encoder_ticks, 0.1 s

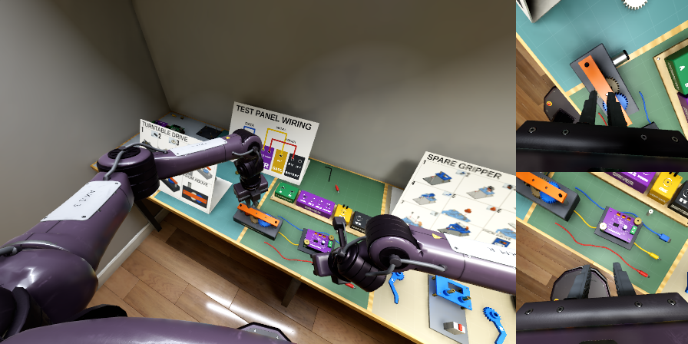R joints 71 51 -100 130 -63 -43 -40, 368 -123 184, 35 12 -93, 32 -95 0, 34. L joints 70 22 -88 64 -77 -14 -11, 546 127 126, 0 0 -100, 62 -79 0, 15. Torso joints 873. Base. Camera 134 16 782, 65 14 -75, 20 -98 0
2856,2632,913,3531,1328,1558,1592,34,2848,2297,1043,2780,1177,1889,1917,15,873,0,0,2048

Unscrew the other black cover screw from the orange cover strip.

2857,2632,913,3531,1328,1559,1592,34,2893,2267,962,2808,1204,1938,1690,34,873,0,0,2048
